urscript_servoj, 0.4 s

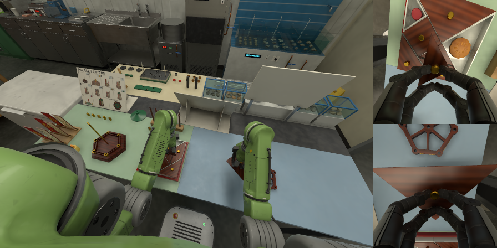R joints -5 -33 74 76 109 160 -68, 413 -169 1020, 0 -1 -100, -100 -4 0, 8, tips 18 -12 145, 18 12 145, -18 6 145, -18 -3 146. L joints -3 -39 80 69 123 143 -39, 413 180 1000, 0 0 -100, 97 25 0, 9, tips 19 12 145, 18 -13 145, -18 -5 145, -18 5 145. Torso joints 825. Base. Camera 105 19 1664, 59 14 -79, 24 -97 0
servoj([-0.0873, -0.5791, 1.2861, 1.3333, 1.9079, 2.7880, -1.1788]) # right
rq_move(238) # right
set_thumb([0.018, -0.012, 0.145]) # right
set_index([0.018, 0.012, 0.145]) # right
set_middle([-0.018, 0.006, 0.145]) # right
set_ring([-0.018, -0.003, 0.146]) # right
servoj([-0.0560, -0.6785, 1.4046, 1.2067, 2.1525, 2.5030, -0.6781]) # left
rq_move(237) # left
set_thumb([0.019, 0.012, 0.145]) # left
set_index([0.018, -0.013, 0.145]) # left
set_middle([-0.018, -0.005, 0.145]) # left
set_ring([-0.018, 0.005, 0.145]) # left
set_torso([0.825])
set_base([0.000, 0.000, 0.0000])

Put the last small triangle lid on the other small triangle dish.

servoj([-0.0860, -0.5800, 1.2874, 1.3331, 1.9076, 2.7882, -1.1800]) # right
rq_move(255) # right
set_thumb([0.018, 0.016, 0.128]) # right
set_index([0.019, -0.030, 0.115]) # right
set_middle([-0.018, -0.035, 0.114]) # right
set_ring([-0.018, 0.037, 0.113]) # right
servoj([-0.0580, -0.6787, 1.4051, 1.2065, 2.1511, 2.5035, -0.6770]) # left
rq_move(255) # left
set_thumb([0.019, -0.017, 0.127]) # left
set_index([0.018, 0.029, 0.118]) # left
set_middle([-0.018, 0.034, 0.114]) # left
set_ring([-0.018, -0.034, 0.114]) # left
set_base([-0.007, 0.093, 0.0003])
